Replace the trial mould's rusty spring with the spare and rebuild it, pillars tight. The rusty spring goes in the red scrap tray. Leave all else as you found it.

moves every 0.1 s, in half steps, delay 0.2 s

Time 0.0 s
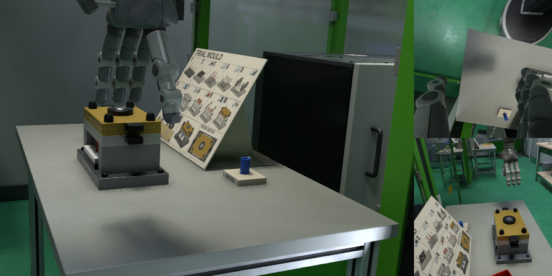C513 R476532440500600500445500583152t500408676i530590678m500590678r470590678e378456441

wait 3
R500502500e500492496
Re501486493
Re502482492
Re502482492
Re501478490
Re503476489
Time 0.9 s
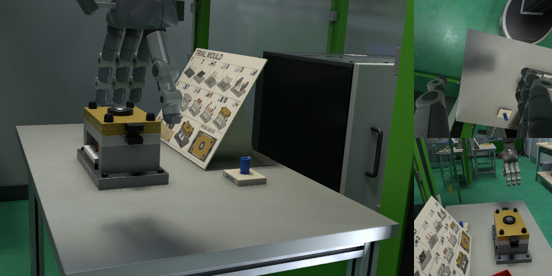C513 R476532440500600500445500583152t500408676i530590678m500590678r470590678e378452439

Re503474489
Re503474489
Re505474488
Re504474486
Re505474488
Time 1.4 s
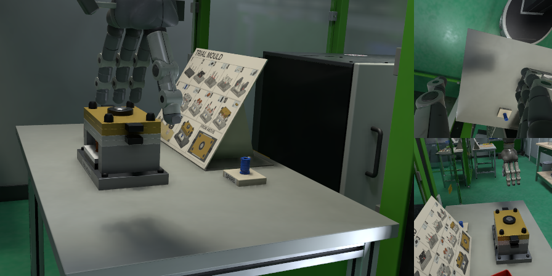C513 R476532440500600500445500583152t500408676i530590678m500590678r470590678e379445436

Re505474488
Re505474488
Re506474490
Re506478490
Re504480491
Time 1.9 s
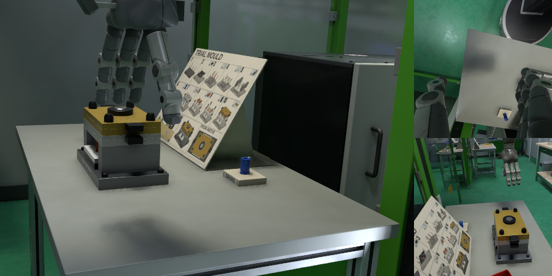C513 R476532440500600500445500583152t500408676i530590678m500590678r470590678e381438433

R500498500e503482494
Re503486494
hold
Re501492497
hold
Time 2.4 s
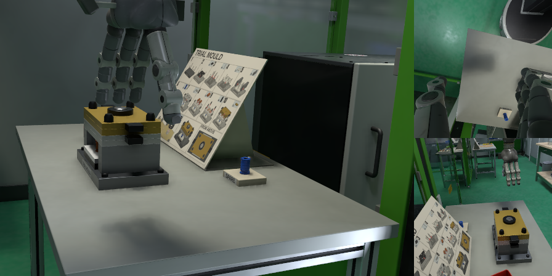C513 R476532440500600500445500583152t500408676i530590678m500590678r470590678e382434431

hold
hold
hold
R493500524500506500500t500502500i500498500m500498500r500498500
R487502551500514500500t500505500i500495500m500495500r500495500
